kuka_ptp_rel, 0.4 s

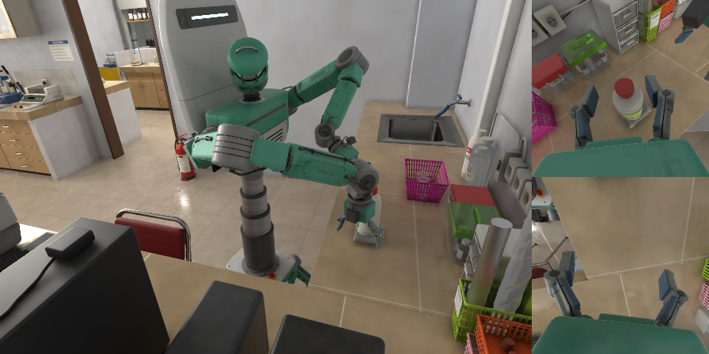R joints 117 33 50 93 -64 -62 -33, 558 -244 140, 2 9 -100, 98 -20 0, 114. L joints 124 4 57 119 -140 -64 122, 516 -37 230, 83 -26 -50, -30 -95 0, 72. Torso joints 306. Base. Camera 761 -1012 766, -49 73 -47, 85 53 -7

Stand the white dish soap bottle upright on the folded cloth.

R: PTP_REL {A1 -0.10, A2 -0.03, A3 0.02, A4 -0.17, A5 0.05, A6 -0.03, A7 -0.13}
L: PTP_REL {A1 9.44, A2 3.75, A3 5.54, A4 4.72, A5 10.95, A6 0.28, A7 -4.23}
L: GRIP(115.7)
